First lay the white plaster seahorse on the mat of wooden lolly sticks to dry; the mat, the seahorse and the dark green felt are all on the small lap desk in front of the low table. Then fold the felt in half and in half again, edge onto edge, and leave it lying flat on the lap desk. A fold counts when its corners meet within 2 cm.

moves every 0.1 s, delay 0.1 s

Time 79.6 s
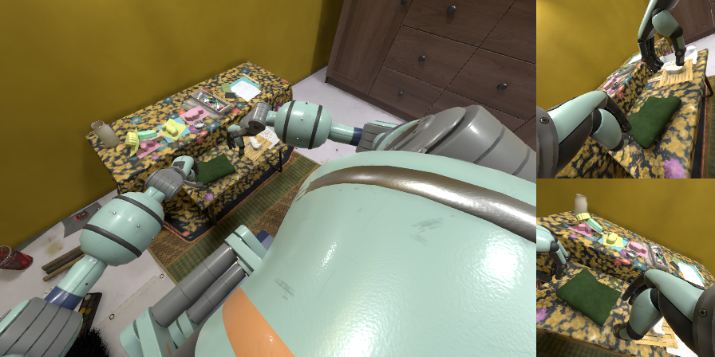C556 R473641375490599486442505581046t515516624i521577625m504577625r487578622e572589334 L438649356498597525508525403005t515463623i521442625m504443625r488442621e420593242

R490524465499506492500 L503521506t500500501e511492515
R492524475499504494500 L502520502e510495511
R495524486499502496500 L501518500
R497522497 L501517499
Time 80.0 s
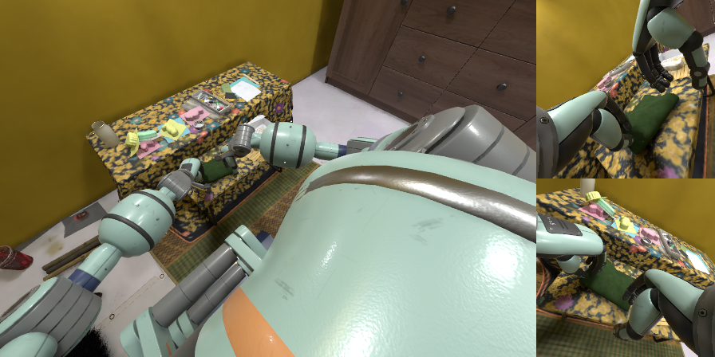C556 R468651362499599485449513585046t515516624i521577625m504577625r487578622e564598329 L440658360498597526508526404007t515464624i521442625m504442625r488442621e425591248

R498520502 L501516498
R498515505 L502510499
R497510507
R495507509
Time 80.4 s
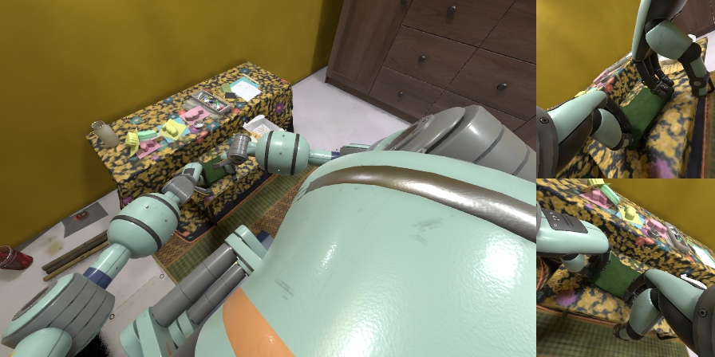C556 R467659362501599484450514585046t515516624i521577625m504577625r487578622e561600327 L440663360498596526508526404007t515464625i521442625m504442625r488442621e428592249

R495506510
R495505510
R496505509 Lt500501499
R497507507
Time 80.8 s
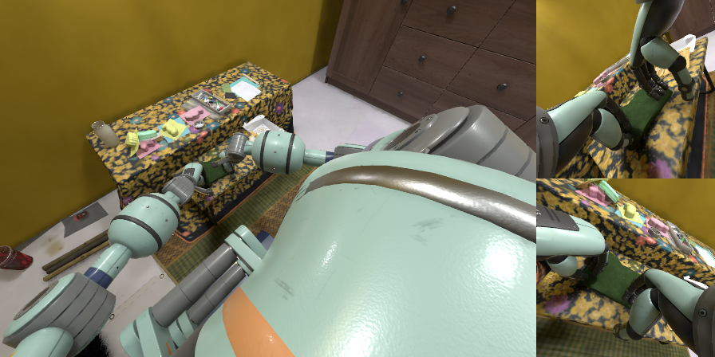C556 R465661366501599484450514585045t515516624i521577625m504577625r487578622e557601328 L440663360498596526508526404007t515464625i521442625m504442625r488442621e428592249

R498508505 Lt500501500
Lt500501500i500499500r500501500
Lt500496499i500501499m500501499r500504500
Lt501491498i500504499m500502499r500504500
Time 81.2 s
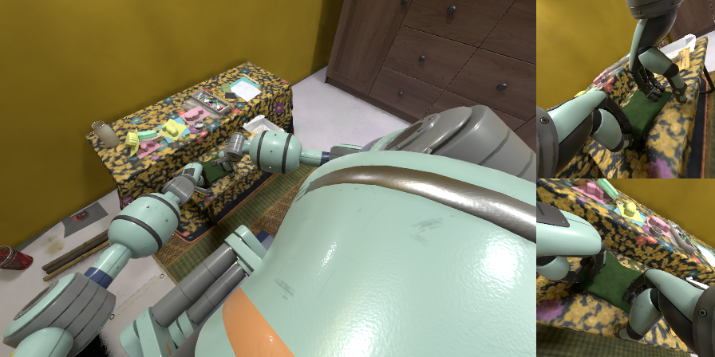C556 R463663368501599484450514585044t515516624i521575625m504576625r487578622e555601328 L440663360498596526508526404007t515464624i521442625m504442625r488442621e428592249

Ri500502500m500502501 Lt501488496i500506498m500503499
Lt501490496i500505498m500503499
Lt501495498i500503499r500501500
Ri500502500m500503501 Lt501498500i500502500
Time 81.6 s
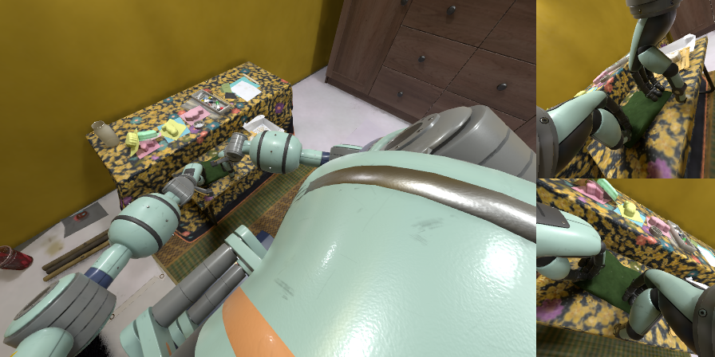C556 R463663368501599485450514585044t515516624i521576625m504576625r487578622e555601328 L440664360498596526508526404000t516455621i521445624m504445624r488446621e429592249

Lt501500500m500500501
Ri500503500 Lr500501500
Lt500501500i500501499m500499500r500500501
Ri501502501m500503501 Lt500506501i500497500m500495500r500495500
Lt499512502i500492501m500491501r500491500
Rm500504501 Lt499513502i500491501m500491501r500491499
